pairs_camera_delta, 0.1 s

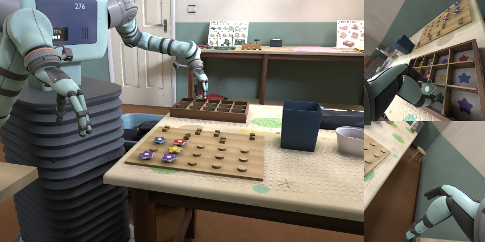R -218 6 579, 0 95 32, 77 21 -61, 81, tips 13 -10 103, 18 89 104, 3 89 105. L 81 -109 1248, 1 95 32, -54 -27 80, 22, tips 13 -15 104, 13 -62 105, 6 -38 53. Base. Camera 364, 0 -95 -32

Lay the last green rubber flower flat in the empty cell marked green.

R: position x=+0 y=+0 z=+0 | L: position x=+0 y=+0 z=+9 rotation rx=+0.4 ry=-0.3 rz=+0.1 grip=-15 thumb thumb_x=+0 thumb_y=-8 thumb_z=-1 index index_x=+1 index_y=+7 index_z=-1 middle middle_x=+0 middle_y=+0 middle_z=+1 | base forward=+0 left=+0 turn_left=+0.0
